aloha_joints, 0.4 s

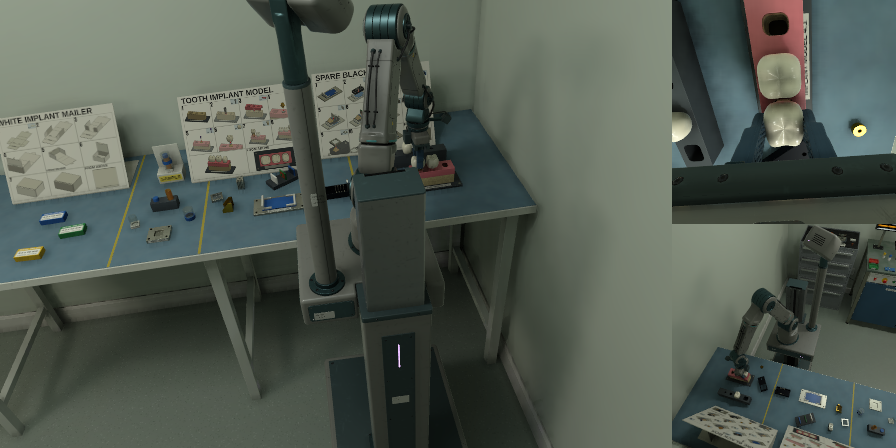R joints 19 25 -9 124 7 31 -124, 424 -183 95, 0 0 -100, -100 -2 0, 37. Torso joints 580. Base. Camera -993 124 1032, 78 -1 -63, -9 -99 -10
[0.332, 0.439, -0.153, 2.166, 0.116, 0.543, -2.162, 0.33, 0.580, 0.000, 0.000, 0.000]

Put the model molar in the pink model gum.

[0.339, 0.457, -0.145, 2.168, 0.119, 0.521, -2.165, 0.25, 0.580, 0.000, 0.000, 0.000]
